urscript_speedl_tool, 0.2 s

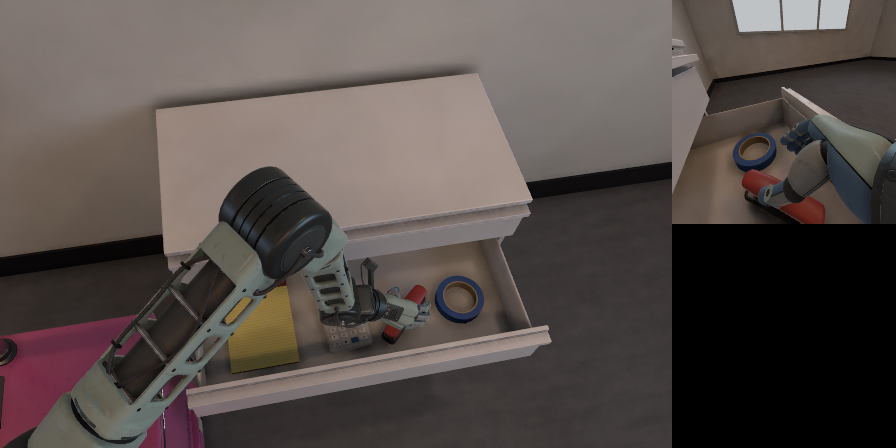R 215 1183 548, 36 72 59, 86 -1 -51, 58, tips 12 4 105, 17 75 106, 3 75 106, -10 75 103, -23 77 91. Camera 1706, 4 85 53, 100 -5 0

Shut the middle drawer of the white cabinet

speedl(in_tool([0.085, 0.041, -0.160, 0.40, 0.00, -0.42]), a=5)
rq_move(70)
set_thumb([0.000, 0.000, 0.000])
set_index([0.000, 0.000, 0.000])
set_middle([0.000, 0.000, 0.000])
set_ring([0.000, 0.000, 0.000])
set_little([0.000, 0.000, 0.000])
